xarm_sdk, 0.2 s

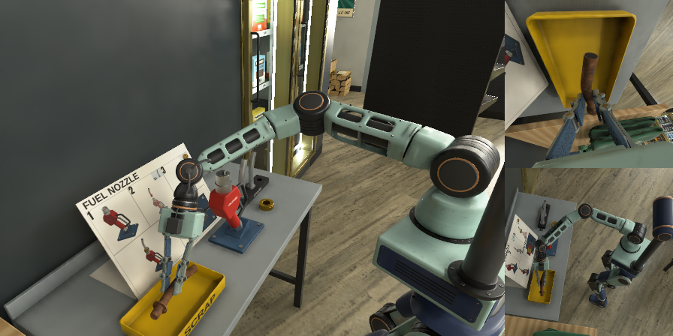R 415 509 88, -33 45 -83, -81 -58 0, 20. Camera -152 719 720, 68 -56 -47, -64 -77 0
arm.set_servo_cartesian([414.9, 508.8, 88.2, 179.9, 34.0, -54.4])
arm.set_gripper_position(121)

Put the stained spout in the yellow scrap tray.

arm.set_servo_cartesian([415.6, 509.5, 79.8, 179.9, 34.0, -54.3])
arm.set_gripper_position(45)
